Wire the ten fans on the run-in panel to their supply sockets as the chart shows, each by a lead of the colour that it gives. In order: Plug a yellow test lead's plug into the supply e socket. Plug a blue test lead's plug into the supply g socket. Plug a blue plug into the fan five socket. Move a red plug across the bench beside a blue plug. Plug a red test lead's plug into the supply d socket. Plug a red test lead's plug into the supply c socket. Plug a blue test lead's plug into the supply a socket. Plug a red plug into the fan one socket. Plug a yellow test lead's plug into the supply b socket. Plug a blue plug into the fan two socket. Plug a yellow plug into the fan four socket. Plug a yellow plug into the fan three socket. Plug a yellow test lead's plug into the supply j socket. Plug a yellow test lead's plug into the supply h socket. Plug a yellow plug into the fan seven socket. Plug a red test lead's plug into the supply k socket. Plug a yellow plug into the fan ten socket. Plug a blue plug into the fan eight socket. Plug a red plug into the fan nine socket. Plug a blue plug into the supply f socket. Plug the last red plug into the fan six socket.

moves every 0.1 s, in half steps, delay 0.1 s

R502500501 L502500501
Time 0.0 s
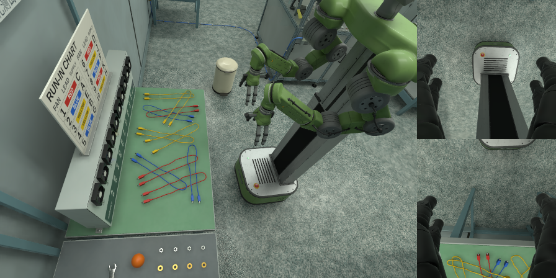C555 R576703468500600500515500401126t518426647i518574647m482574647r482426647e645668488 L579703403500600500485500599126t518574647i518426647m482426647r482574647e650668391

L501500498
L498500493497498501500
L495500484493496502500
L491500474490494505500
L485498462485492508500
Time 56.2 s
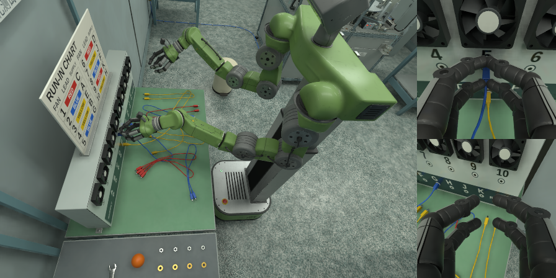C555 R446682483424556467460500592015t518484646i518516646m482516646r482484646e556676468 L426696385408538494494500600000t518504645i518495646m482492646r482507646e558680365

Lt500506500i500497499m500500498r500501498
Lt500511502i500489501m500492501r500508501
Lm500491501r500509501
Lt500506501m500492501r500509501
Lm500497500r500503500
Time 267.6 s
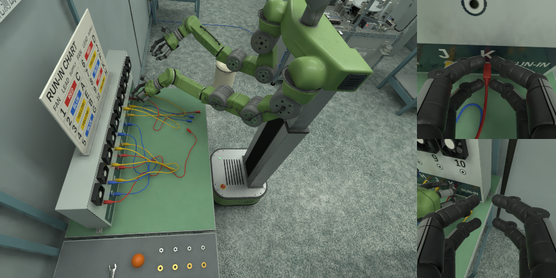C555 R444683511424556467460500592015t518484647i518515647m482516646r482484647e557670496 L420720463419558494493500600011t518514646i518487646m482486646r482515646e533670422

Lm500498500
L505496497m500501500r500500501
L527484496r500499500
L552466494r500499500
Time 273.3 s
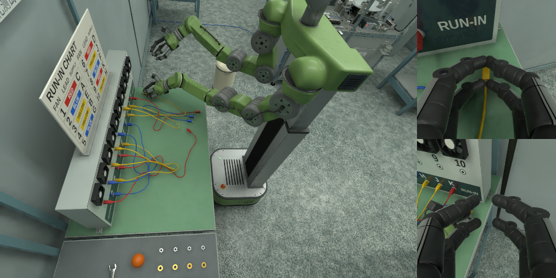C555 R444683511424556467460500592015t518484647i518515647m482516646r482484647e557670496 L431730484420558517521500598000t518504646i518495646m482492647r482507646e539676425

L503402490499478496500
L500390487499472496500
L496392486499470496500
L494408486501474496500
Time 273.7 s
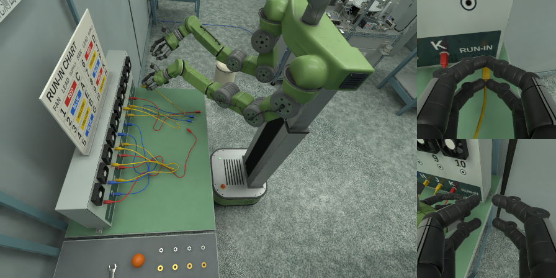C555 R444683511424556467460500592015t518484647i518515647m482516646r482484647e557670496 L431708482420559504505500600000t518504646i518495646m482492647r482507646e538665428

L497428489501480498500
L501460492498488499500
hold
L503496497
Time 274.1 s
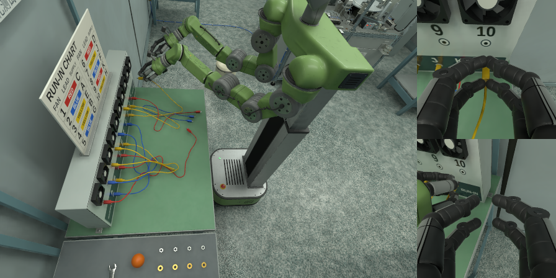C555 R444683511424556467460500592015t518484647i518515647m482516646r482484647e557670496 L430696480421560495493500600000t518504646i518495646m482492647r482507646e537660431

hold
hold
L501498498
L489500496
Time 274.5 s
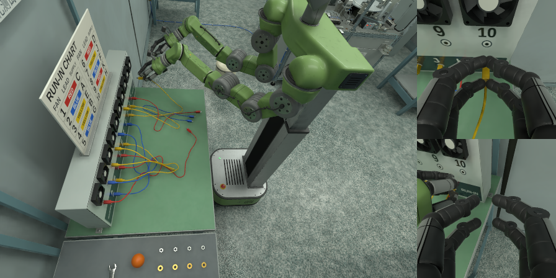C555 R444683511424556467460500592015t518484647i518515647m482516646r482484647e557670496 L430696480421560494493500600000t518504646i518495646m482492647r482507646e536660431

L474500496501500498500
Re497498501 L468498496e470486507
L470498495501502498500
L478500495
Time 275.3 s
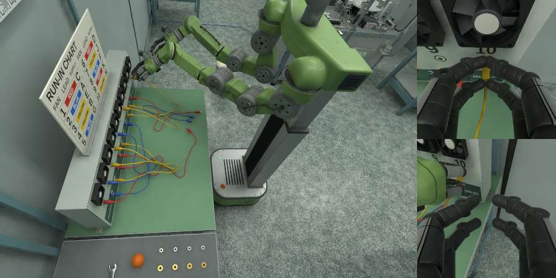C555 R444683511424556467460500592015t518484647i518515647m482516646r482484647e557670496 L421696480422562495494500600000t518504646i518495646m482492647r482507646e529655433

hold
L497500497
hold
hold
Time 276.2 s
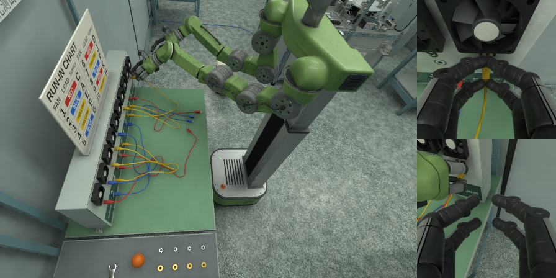C555 R444682511424556467460500592015t518484647i518515647m482516646r482484647e557670496 L419696480422562495494500600000t518504646i518495646m482492647r482507646e527652434

hold
L491500495
L501500496
L505500497
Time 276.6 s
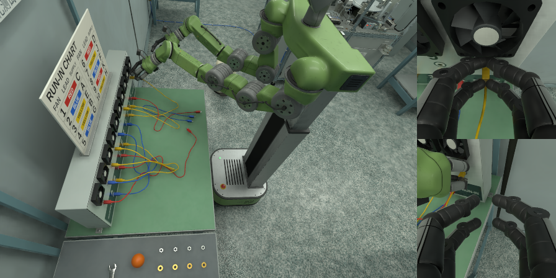C555 R445682511424556467460500592015t518484647i518515647m482516646r482484647e557670496 L419696480422563495494501600000t518504646i518495646m482492647r482507646e526652434

L507500498
hold
L505500497
hold
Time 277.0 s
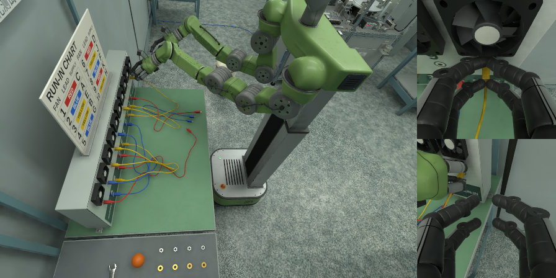C555 R443683510424556467460500592015t518484647i518515647m482516646r482484647e557670496 L419696480422562495494500600000t518504646i518495646m482492647r482507646e528654433

hold
hold
hold
hold
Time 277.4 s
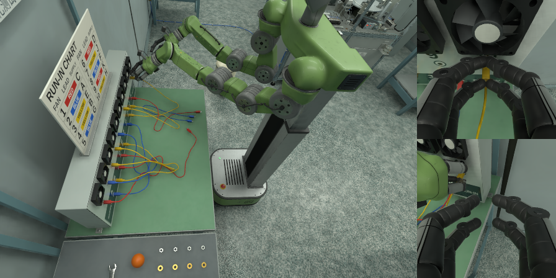C555 R444683511424556467460500592015t518484647i518515647m482516646r482484647e557670496 L419696480421562495494500600000t518504646i518495646m482492647r482507646e528655433

L505498497
Lt500470478i500543465r500456464
Lt500478485i500534476m500536475r500465475
Lt500496496i500511493m500513492r500488492
Lt500510500i500492500m500495499r500506499
Lt500511501i500489501m500492500r500509500
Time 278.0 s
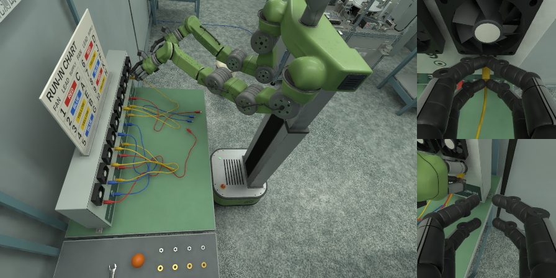C555 R444683511424556467460500592015t518484647i518515647m482516646r482484647e557670496 L419696480421561495494500600000t518505645i518495646m482492647r482507646e528655433

Li500490502m500491501r500510501
Lr500507501
Lm500498501r500502501
L505496497
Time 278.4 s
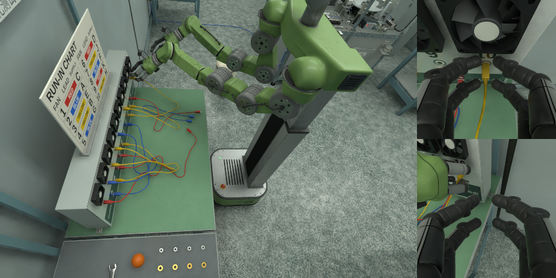C555 R444683511424556467460500592015t518484647i518515647m482516646r482484647e557670496 L419696480421562495494500600014t518516646i518485647m482483647r482517646e528655433

L524480497m500501500r500499500
L547462496501500503500
L561440482500500506500
L563430466499500510500
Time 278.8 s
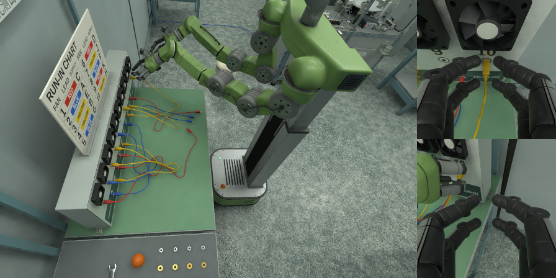C555 R444683511424556467460501592015t518484647i518515647m482516646r482484647e557670496 L425691479421561496494500600015t518516646i518485647m482484647r482516647e535661430

L563454455499498510500
L558490456499498510500
L536506472
L514504488
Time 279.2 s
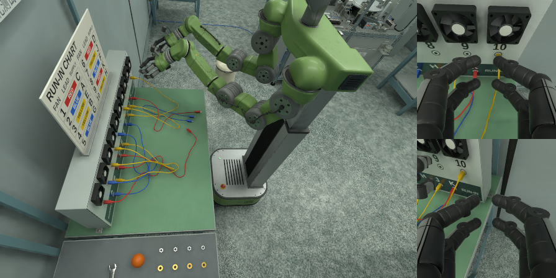C555 R444683511424556467460500592015t518484647i518515647m482516646r482484647e557670496 L436683472417555496494499600015t518516646i518485647m482484647r482516646e543669424

hold
hold
hold
hold
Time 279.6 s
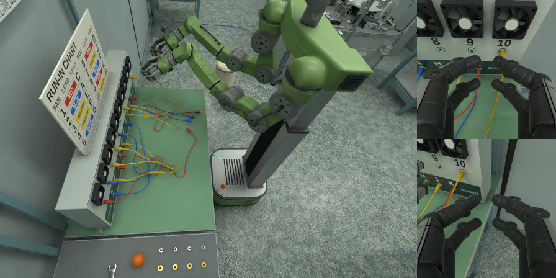C555 R444683511424556467460500592015t518484647i518515647m482516646r482484647e557670496 L438684471417555495494500600015t518516646i518485647m482484647r482516646e545671423

L514506496483510493500t500503500i500496500m500497500r500503500
L525516493468524483500
L536526493453538476500r500503500
L544532489445546470500
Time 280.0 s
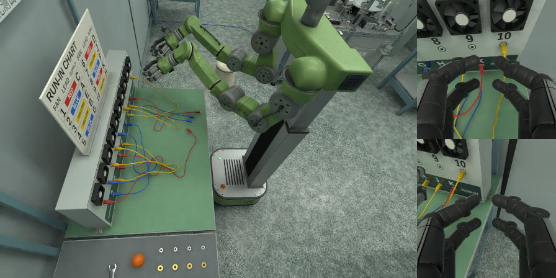C555 R444683511424556467460500592015t518484647i518515647m482516646r482484647e557670496 L440686470419559495502512599020t518518646i518482647m482482647r482518646e545671423

L548534488443552467500
L550536487443556467500
L552538487448560466500
L555538486450562467500
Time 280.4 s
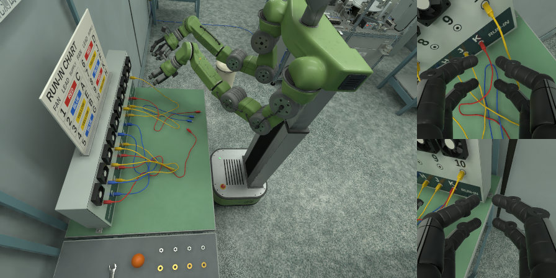C555 R444683511424556467460500592015t518484647i518515647m482516646r482484647e557670496 L451695468434575496548547574022t518519646i518481647m482481647r482519647e548670420

L555538484454564466500
L556538482457566465500
L559538481460568466500
L559538479464572468500
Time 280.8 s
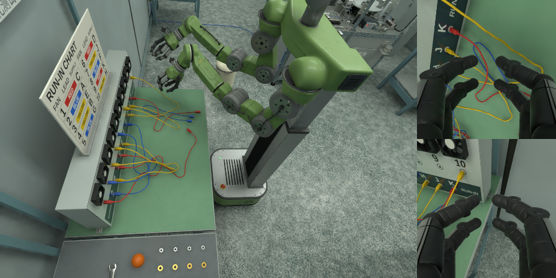C555 R444683511424556467460500592015t518484647i518515647m482516646r482484647e557670496 L463703465451587496584548525022t518519646i518481647m482481647r482519647e549670417

L560538477469574467500
L559536475473574466500
L559534473477576467500
Re497498501 L560534471481576467500e503510484
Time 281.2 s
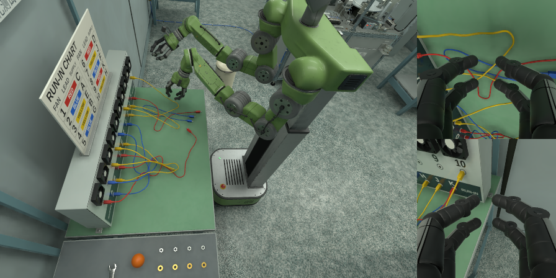C555 R444683511424556467460500592015t518484647i518515647m482516646r482484647e557670496 L476712461471596497590527467022t518519646i518481647m482481647r482519647e552671413

L558532470483578467500
L558530470488580467500
L557530468494580467500
L555530465498580468500
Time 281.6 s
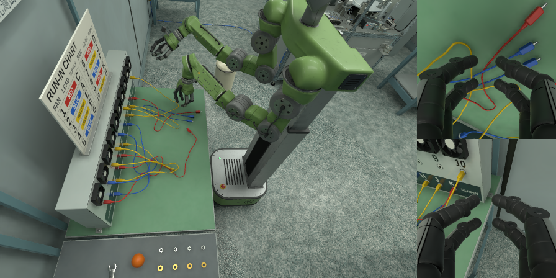C555 R444683511424556467460500592015t518484647i518515647m482516646r482484647e557669496 L487718456489599498566506425022t518519646i518481647m482481647r482519647e553673411

L551530466502578469500
L548528467503574470500
L539524470506562475500
L528516478506548481500
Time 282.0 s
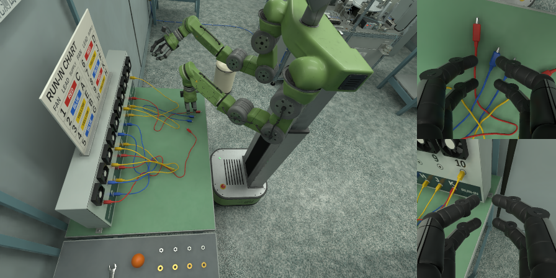C555 R444683511424556467460500592015t518484647i518515647m482516646r482484647e557669496 L498724449510600498514497401022t518519646i518481647m482481647r482519647e555674406

L517510487504526489500
hold
L503500499501500498500
hold
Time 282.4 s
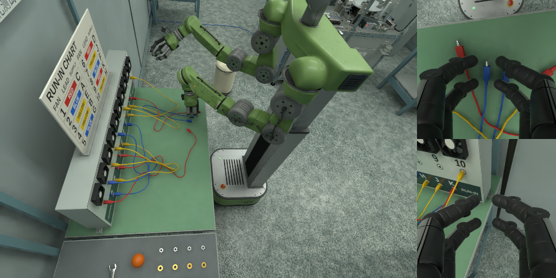C555 R444683511424556467460500592015t518484647i518515647m482516646r482484647e557669496 L502726446518598498492500400022t518519646i518481647m482481647r482519647e555674405

L503500499500500500500
L505512497
L509526499
L509532499
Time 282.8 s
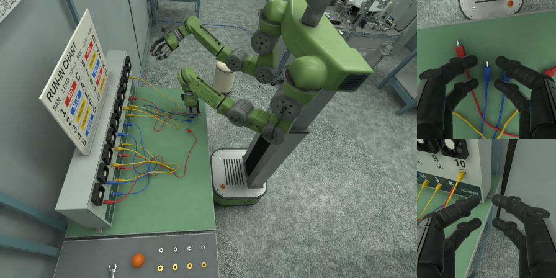C555 R444683511424556467460500592015t518484647i518515647m482516646r482484647e557669496 L503728446519598498492500400022t518519646i518481647m482481647r482519647e555676405

L509528499
L506516500
L503506499
L503504497
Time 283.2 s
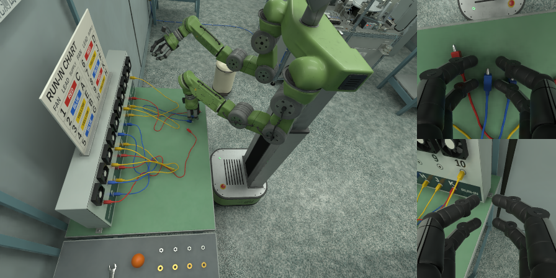C555 R444683511424556467460500592015t518484647i518515647m482516646r482484647e557669496 L504733447518598498492500400022t518519646i518481647m482482646r482519646e556678405

Lt500498500i500503500m500502500r500498500
Lt500496500i500505500m500505500r500496500
Lt500496500i500505500
Lt500496500i500505500r500496500
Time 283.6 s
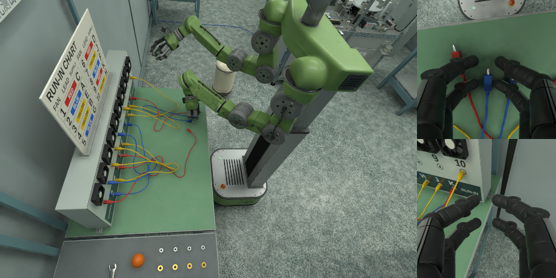C555 R444683511424556467460500592015t518484647i518515647m482516646r482484647e557669496 L504733447518598499492500400016t518516646i518484647m482484646r482517646e556679404

Lt500496500i500505500m500504500r500496500
Lt500496500m500504500r500496500
Lr500496500
Lt500498499i500505498m500503499r500497499
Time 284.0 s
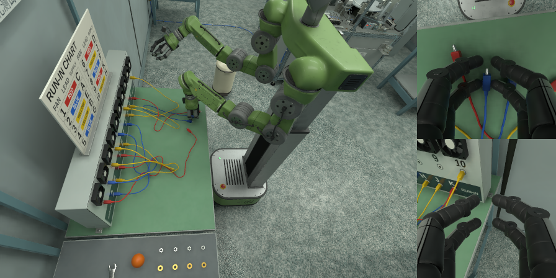C555 R444683511424556467460500592015t518484647i518515647m482516646r482484647e557669496 L504733447518598499492500400006t518511646i518489647m482487646r482514646e556679404

Lt500493497i500512494m500511495r500489495
Lt500488494i500519490m500519491r500481491
Lt500489494i500517491m500520490r500480490
Lt500493496i500511494m500516493r500484493
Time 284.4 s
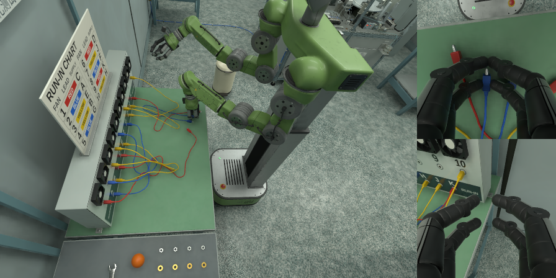C555 R444683511424556467460500592015t518484647i518515647m482516646r482484647e557669496 L504733447518598499492500400000t518507645i518496644m482489645r482512645e556679404

Lt500501500i500501500m500506498r500494498
Lt500503501i500497502m500502500r500498500
Lt500503501
hold
Lt500493497i500510495m500514494r500486494
L503498499t500485492i500521487m500524487r500476487
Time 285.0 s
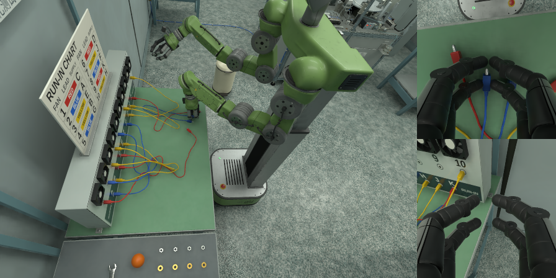C555 R444683511424556467460500592015t518484647i518515647m482516646r482484647e557669496 L504733446518598499492500400001t518510645i518494645m482489646r482513646e556679404

L502476501500494500500t500482491i500523485m500528484r500472485
L500456506499482502500t500491495i500513492m500519490r500481491
L498464518496458505500t500498499i500503498m500510496r500490496
L495486530496434507500t500504501i500495502m500502500r500498500
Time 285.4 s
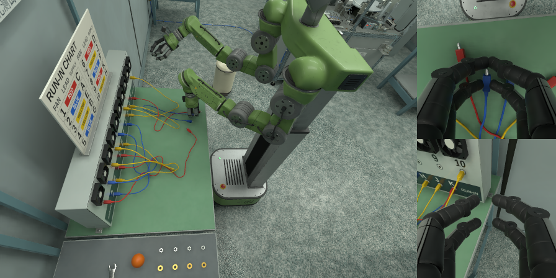C555 R444683511424556467460500592015t518484647i518515647m482516646r482484647e557669496 L503729447518598499498500400000t518507644i518497643m482490645r482512645e556676405

L490498537497420510500t500504501i500495502
L490502537498418508500
L488502536500418506500t500492497i500510495m500516493r500485493
L486500536502418507500t500482491i500525485m500529484r500471484
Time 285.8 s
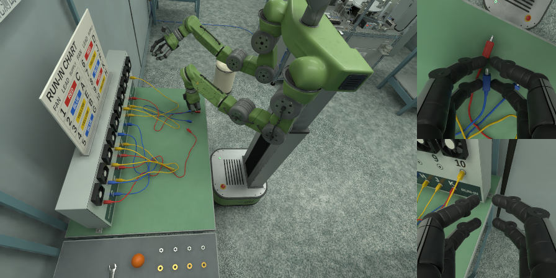C555 R444683511424556467460500592015t518484647i518515647m482516646r482484647e557669496 L501727456511599505555498416003t518511645i518492645m482488646r482513646e556673407

L485500535503418505500t500476486i500532477m500537475r500463476
L483500532505418504500t500484491i500522486m500529482r500470483
L482500530507416504500t500492495i500513493m500521489r500479490
L483500528508416502500t500499499i500503499m500511495r500489496
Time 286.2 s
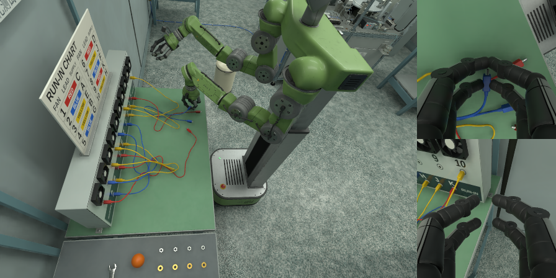C555 R444683511424556467460500592015t518484647i518515647m482516646r482484647e557669496 L497728464503599511593501463000t518507643i518497642m482490645r482512645e555671409

Re497498501 L483500526508420501500t500506502i500493503m500502500r500498500e498504506
L484500524511424499500m500502499
L486500519511438499500
L490500511508454501500t500491496i500512494m500517492r500483492
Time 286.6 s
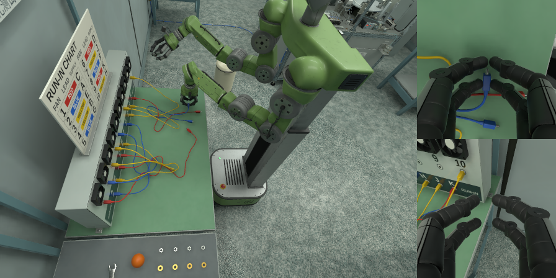C555 R444683511424556467460500592015t518484647i518515647m482516646r482484647e557669496 L493728469497599516599501513003t518512645i518493645m482488646r482513646e555671410

L497510503504474501500t500479489i500528483m500531482r500469482
L502520501t500473483i500535473m500540472r500460472
L503520499t500480487i500527480m500536476r500464476
L501514498t500484490i500522485m500532480r500469481
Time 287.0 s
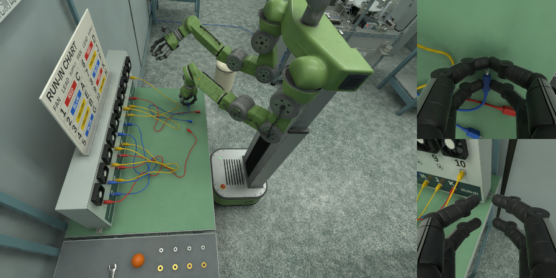C555 R444683511424556467460500592015t518484647i518515647m482516646r482484647e557669496 L492731471493598518594500535000t518507643i518498642m482490645r482511645e555673410

L501508498t500491494i500513491m500524487r500477487
Lt500504501i500495501m500507497r500492497
L503498497t500514503i500482505m500495501r500504501
Lt500514503i500481505m500493501r500506501
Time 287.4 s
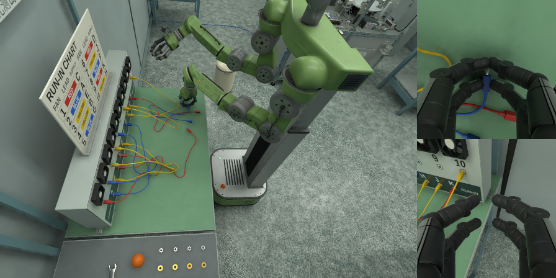C555 R444683511424556467460500592015t518484647i518515647m482516646r482484647e557669496 L491733471493598518594500534000t518509643i518495642m482489646r482512646e555673410

Lt500509502i500486504m500493501r500506501
L503494499i500495502
L501474498503502499500t500499501i500500501m500498501
L501454496505506497500i500502500m500501500
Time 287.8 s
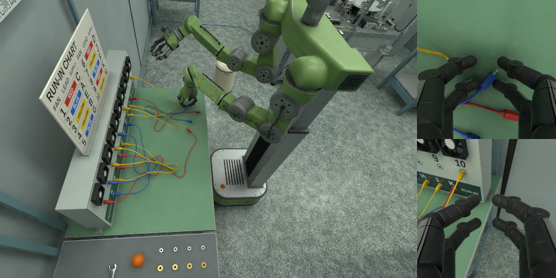C555 R444683511424556467460500592015t518484647i518515647m482516646r482484647e557669496 L492732471493598518594500534026t518521646i518479647m482482647r482518646e555672410

L499456489517520493500t500498501m500501500r500499500
L499470483531534487500
L497482478542542486500i500501500
L497486478548546488500t500499500i500501500
